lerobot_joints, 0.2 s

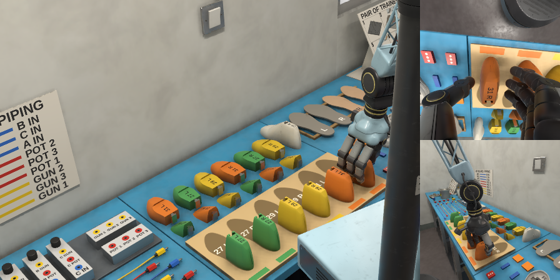R joints 47 40 21 124 -26 14 -113, 552 -236 75, 13 7 -99, -29 96 3, 67, tips 0 -45 176, 30 50 178, 0 45 178, -30 46 178. Torso joints 530. Camera -557 700 1067, 78 -33 -53, -44 -89 -9
{"j1.pos": 47.1, "j2.pos": 40.3, "j3.pos": 21.0, "j4.pos": 124.3, "j5.pos": -25.8, "j6.pos": 14.5, "j7.pos": -113.4, "grip.pos": 44, "thumb_x.pos": 0.0, "thumb_y.pos": -45.1, "thumb_z.pos": 175.7, "index_x.pos": 30.3, "index_y.pos": 50.2, "index_z.pos": 178.1, "middle_x.pos": 0.0, "middle_y.pos": 45.0, "middle_z.pos": 178.0, "ring_x.pos": -30.3, "ring_y.pos": 45.9, "ring_z.pos": 178.5, "t1.pos": 529.8}

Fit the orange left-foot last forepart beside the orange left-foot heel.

{"j1.pos": 47.7, "j2.pos": 38.2, "j3.pos": 21.9, "j4.pos": 124.5, "j5.pos": -22.7, "j6.pos": 16.3, "j7.pos": -116.1, "grip.pos": 44, "thumb_x.pos": 0.0, "thumb_y.pos": -45.6, "thumb_z.pos": 176.1, "index_x.pos": 30.3, "index_y.pos": 50.4, "index_z.pos": 178.0, "middle_x.pos": 0.0, "middle_y.pos": 45.0, "middle_z.pos": 177.5, "ring_x.pos": -30.3, "ring_y.pos": 46.3, "ring_z.pos": 178.5, "t1.pos": 530.0}
